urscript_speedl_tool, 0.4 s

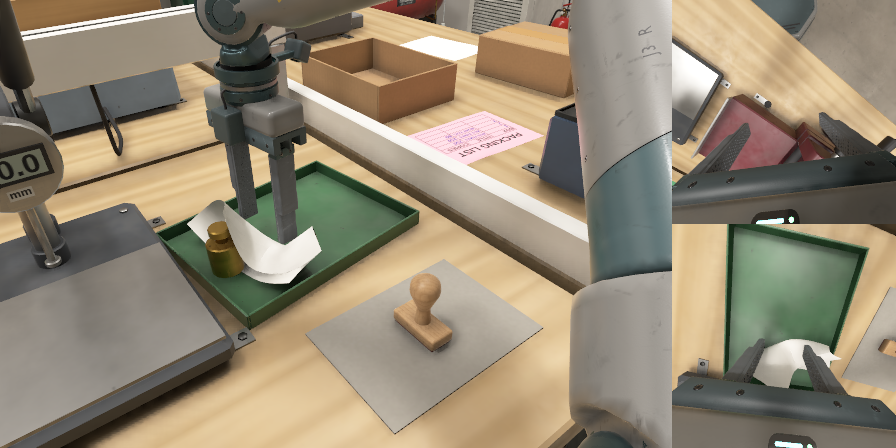R -102 362 537, 0 100 -2, 70 -2 -71, 71. L -465 164 38, 0 100 0, -17 0 -99, 128. Camera 409, -2 57 82, 100 3 0

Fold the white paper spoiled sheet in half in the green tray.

speedl(in_tool([-0.007, -0.002, 0.019, 0.02, 0.03, -0.04]), a=5) # right
rq_move(113) # right
speedl(in_tool([0.000, 0.000, 0.000, 0.00, 0.00, 0.00]), a=5) # left
rq_move(0) # left
